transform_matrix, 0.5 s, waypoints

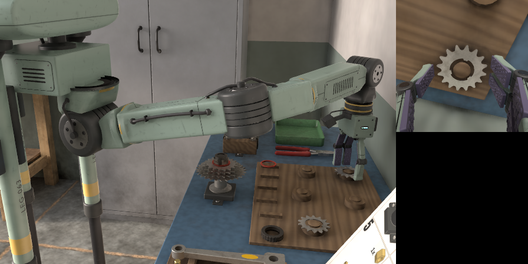R 794 272 29, 0 0 -100, -43 90 0, 78. Base. Camera 733 -738 459, -31 89 -34, 95 32 0
matrix: -0.903 -0.429 -0.003 0.794 -0.429 0.903 -0.003 0.272 0.004 -0.001 -1.000 0.029; gripper: 0.078
base: 0.000 0.000 0.000

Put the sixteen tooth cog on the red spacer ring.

matrix: -0.903 -0.429 -0.003 0.794 -0.429 0.903 -0.002 0.272 0.003 -0.001 -1.000 0.028; gripper: 0.056
